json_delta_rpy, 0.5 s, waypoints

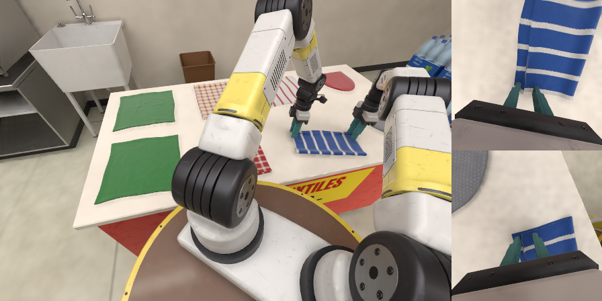R 806 -115 23, 0 0 -100, -89 -45 0, 30. L 673 123 21, 0 0 -100, -89 -45 0, 30. Camera -67 41 650, 57 35 -75, 52 -85 0

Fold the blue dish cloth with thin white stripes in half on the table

{"right": {"position": {"x": 36.8, "y": 18.3, "z": 1.6}, "rotation": {"roll": 3.3, "pitch": -6.5, "yaw": -0.2}}, "left": {"position": {"x": 37.9, "y": 19.1, "z": -1.0}}}
